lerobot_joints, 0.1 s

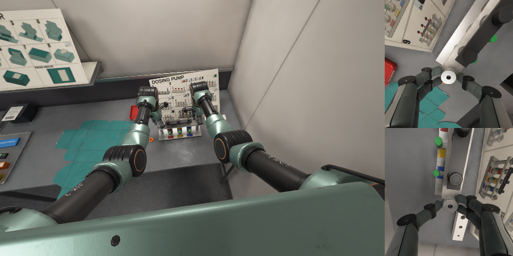R joints 42 -14 45 -11 -88 -1, 612 -101 120, 0 0 -100, 98 19 0, 26, tips 0 -21 145, 12 22 147, -12 22 147. L joints 40 -12 49 -9 -89 41, 612 123 120, 0 0 -100, -84 -54 0, 26, tips 0 23 146, 12 -21 147, -12 -20 146. Torso joints 909. Base. Head -7 57. Camera 125 -9 806, 54 -7 -84, -13 -99 0
{"right_j1.pos": 41.9, "right_j2.pos": -14.1, "right_j3.pos": 45.3, "right_j4.pos": -10.6, "right_j5.pos": -88.1, "right_j6.pos": -1.3, "right_grip.pos": 21, "right_thumb_x.pos": 0.0, "right_thumb_y.pos": -21.3, "right_thumb_z.pos": 145.4, "right_index_x.pos": 11.5, "right_index_y.pos": 21.7, "right_index_z.pos": 146.8, "right_middle_x.pos": -11.5, "right_middle_y.pos": 22.0, "right_middle_z.pos": 147.1, "left_j1.pos": 40.3, "left_j2.pos": -12.1, "left_j3.pos": 48.7, "left_j4.pos": -9.3, "left_j5.pos": -89.3, "left_j6.pos": 40.9, "left_grip.pos": 21, "left_thumb_x.pos": 0.0, "left_thumb_y.pos": 22.8, "left_thumb_z.pos": 145.8, "left_index_x.pos": 11.5, "left_index_y.pos": -20.9, "left_index_z.pos": 146.5, "left_middle_x.pos": -11.5, "left_middle_y.pos": -20.0, "left_middle_z.pos": 146.4, "t1.pos": 908.5, "forward.pos": 0.0, "left.pos": 0.0, "turn_left.pos": 0.0, "pan.pos": -7.2, "tilt.pos": 57.1}

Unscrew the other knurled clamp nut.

{"right_j1.pos": 41.4, "right_j2.pos": -14.2, "right_j3.pos": 46.1, "right_j4.pos": -10.8, "right_j5.pos": -88.2, "right_j6.pos": 26.1, "right_grip.pos": 25, "right_thumb_x.pos": 0.0, "right_thumb_y.pos": -24.3, "right_thumb_z.pos": 145.4, "right_index_x.pos": 11.5, "right_index_y.pos": 24.9, "right_index_z.pos": 146.8, "right_middle_x.pos": -11.5, "right_middle_y.pos": 23.2, "right_middle_z.pos": 147.0, "left_j1.pos": 40.0, "left_j2.pos": -12.0, "left_j3.pos": 49.1, "left_j4.pos": -9.2, "left_j5.pos": -89.5, "left_j6.pos": 13.3, "left_grip.pos": 24, "left_thumb_x.pos": 0.0, "left_thumb_y.pos": 24.7, "left_thumb_z.pos": 145.8, "left_index_x.pos": 11.5, "left_index_y.pos": -22.9, "left_index_z.pos": 146.5, "left_middle_x.pos": -11.5, "left_middle_y.pos": -23.3, "left_middle_z.pos": 146.5, "t1.pos": 908.5, "forward.pos": 0.0, "left.pos": -0.2, "turn_left.pos": 0.0, "pan.pos": -7.2, "tilt.pos": 57.1}
